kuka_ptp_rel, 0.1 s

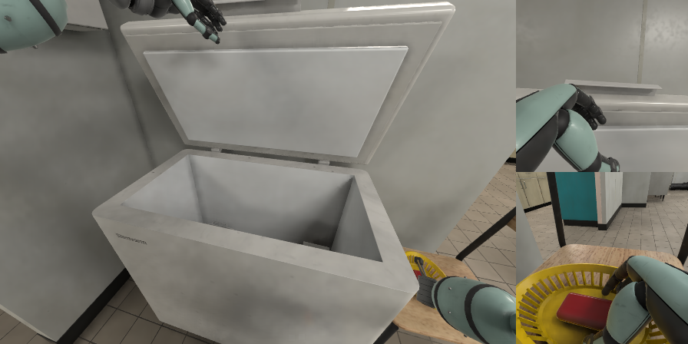R joints 62 35 -116 49 -152 48 -8, 649 -479 476, 58 -1 -82, -1 -100 0, 42, tips 15 8 124, 15 85 125, 6 43 74, -10 40 66. L joints 150 56 -121 91 110 -31 50, 616 251 1253, 47 -65 -60, -85 -16 -50, 52, tips 15 -13 125, 21 -80 126, 4 -80 125, -13 -81 121. Torso joints 222. Camera 133 24 1191, 83 23 -52, 26 -97 0

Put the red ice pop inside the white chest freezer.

R: PTP_REL {A1 -0.03, A2 -0.09, A3 0.01, A4 -0.01, A5 -0.02, A6 0.07, A7 0.06}
R: GRIP(31.0)
R: SET_thumb({thumb_x 0.0, thumb_y 3.3, thumb_z 0.0})
R: SET_index({index_x 0.0, index_y -3.5, index_z 0.0})
L: GRIP(51.6)
